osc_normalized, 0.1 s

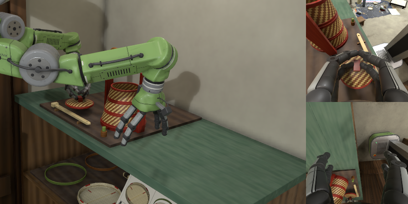R 427 -391 930, 2 21 -98, -100 9 0, 126, tips 18 -74 147, 18 74 147, -18 74 147, -18 -74 147. L 541 95 892, -26 -70 -67, -94 34 1, 0, tips 19 8 144, 18 -4 143, -18 -14 147, -18 14 146. Base. Camera -326 -1183 1405, 67 67 -33, 72 -68 8

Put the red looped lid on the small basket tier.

[0.002, 0.000, -0.001, 0.000, 0.000, 0.000, -1.00, 0.000, 0.000, 0.000, 0.000, 0.000, 0.000, 0.000, 0.000, 0.000, 0.000, 0.000, 0.000, -0.010, 0.005, 0.061, 0.000, 0.001, 0.014, 1.00, 0.000, 0.000, 0.000, 0.000, 0.000, 0.000, 0.000, 0.000, 0.000, 0.000, 0.000, 0.000, 0.000, 0.000, 0.000]
